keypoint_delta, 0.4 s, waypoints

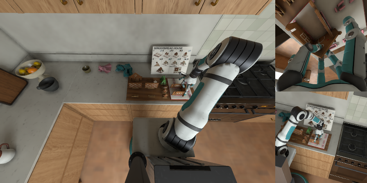R 459 734 495, 1 100 -4, 100 -1 0, 7, tips 0 -11 147, 89 -29 145, 8 10 147, -6 9 148, -89 -29 145. Camera 851, 0 86 51, 100 0 0

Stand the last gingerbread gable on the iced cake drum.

R499461500475501499526500501t500486499i520494487m507511499r492511499l482494489
